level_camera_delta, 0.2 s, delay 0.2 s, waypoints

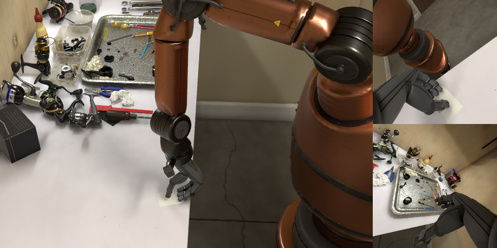R 14 814 1386, 0 100 0, -67 0 74, 81, tips 13 -10 103, 18 89 104, 3 90 105, -11 90 102. L -17 1028 912, -42 90 -12, -89 -43 -12, 17, tips 13 -11 104, 18 -41 103, 4 -41 102, -10 -42 100. Camera 1038, 0 66 75, 100 0 0

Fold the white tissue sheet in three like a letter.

R500500500 L498500499502485493503t500500500i500500500m497495502
